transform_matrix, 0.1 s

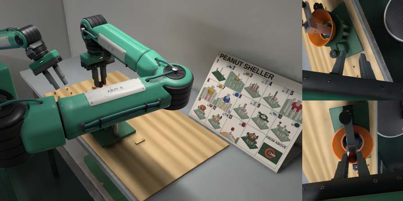R 489 -35 212, 0 0 -100, -99 14 0, 19. L 413 116 178, 16 -53 -83, -62 61 -50, 30. Camera -71 -777 723, 63 55 -54, 66 -75 1
right matrix: -0.136 -0.991 0.001 0.489 -0.991 0.136 -0.001 -0.035 0.001 -0.001 -1.000 0.212; gripper: 0.019
left matrix: -0.772 -0.615 0.161 0.413 -0.594 0.608 -0.527 0.116 0.226 -0.502 -0.834 0.178; gripper: 0.030

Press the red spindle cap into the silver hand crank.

right matrix: -0.137 -0.991 0.001 0.489 -0.991 0.137 -0.001 -0.036 0.001 -0.001 -1.000 0.210; gripper: 0.000
left matrix: -0.772 -0.615 0.161 0.413 -0.594 0.609 -0.526 0.115 0.225 -0.502 -0.835 0.178
